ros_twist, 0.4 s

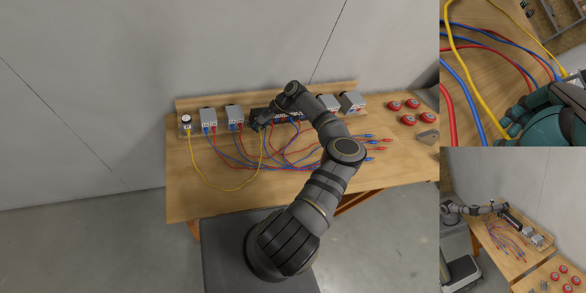R 530 -111 903, 15 0 -99, -19 98 -3, 12, tips 13 27 105, 20 52 106, 5 52 105. Base. Head -9 55. Camera 11 147 1553, 57 -9 -82, -15 -99 0

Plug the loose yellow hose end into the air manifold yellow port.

twist: {linear: {x: 0.000, y: 0.001, z: -0.001}, angular: {x: -0.08, y: -0.10, z: 0.46}}
gripper: {position: 0.000}
thumb: {thumb_x: 0.000, thumb_y: 0.004, thumb_z: -0.001}
index: {index_x: 0.001, index_y: -0.016, index_z: -0.002}
middle: {middle_x: 0.001, middle_y: -0.014, middle_z: 0.000}
cmd_vel: {linear: {x: 0.000, y: 0.000}, angular: {z: 0.000}}
head: {pan: 0.00, tilt: 0.00}
